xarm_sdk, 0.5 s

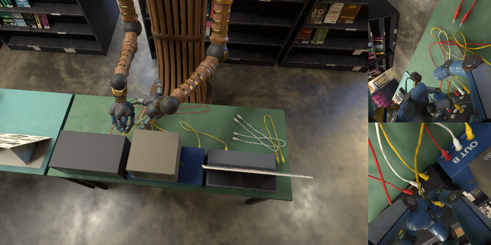R 672 -222 928, 58 1 -81, 81 1 58, 0, tips 0 16 154, 10 0 179, 0 -24 111, -10 0 178. L 548 -91 1007, -37 -52 -77, 4 82 -58, 25, tips 0 22 163, 146 0 157, 0 -23 163, -146 0 158. Base. Camera 1105 190 2061, -41 -7 -91, -10 99 -3
right.set_servo_cartesian([671.6, -221.6, 928.2, 144.4, 0.1, 90.6])
right.set_gripper_position(0)
right.move_thumb(0.0, 16.0, 154.0)
right.move_index(10.4, 0.2, 178.8)
right.move_middle(-0.1, -23.9, 111.3)
right.move_ring(-9.6, 0.2, 178.2)
left.set_servo_cartesian([548.0, -91.4, 1006.5, -143.2, -16.0, 165.3])
left.set_gripper_position(110)
left.move_thumb(0.0, 22.4, 162.6)
left.move_index(145.7, 0.0, 157.5)
left.move_middle(0.0, -22.5, 162.9)
left.move_ring(-146.0, -0.2, 157.5)
base.move(0.0, 0.0, 0.0)

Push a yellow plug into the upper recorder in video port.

right.set_servo_cartesian([677.4, -221.6, 929.2, 144.4, 0.1, 90.6])
right.move_thumb(0.0, 19.5, 150.6)
right.move_index(-5.0, 0.6, 169.4)
right.move_middle(-0.1, -25.7, 113.1)
right.move_ring(6.2, 0.0, 168.4)
left.set_servo_cartesian([548.1, -91.4, 1006.5, -143.2, -16.0, 165.3])
left.set_gripper_position(112)
left.move_thumb(0.0, 22.1, 162.2)
left.move_index(146.3, 0.0, 157.2)
left.move_middle(0.0, -22.5, 162.7)
left.move_ring(-146.3, -0.2, 157.6)
base.move(-0.1, 0.0, 0.0)
